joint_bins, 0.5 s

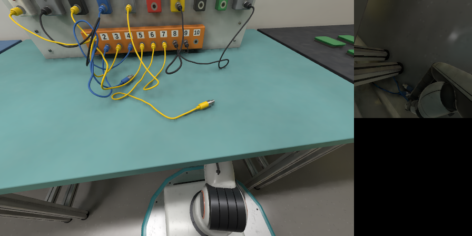R joints 12 83 76 50 -32 127, 793 -243 71, 95 -22 -23, -31 -43 -85, 0, tips 22 59 177, 23 74 179, 9 64 89, -14 61 79, -31 59 72. Torso joints 9. Base. Head -8 49. Camera 19 145 1073, 65 -9 -75, -14 -99 0

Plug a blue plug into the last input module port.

119 120 148 133 114 140 0 128 128 128 128 128 128 128 128 128 128 128 128 128 128 128 128 128 128 128 128 128
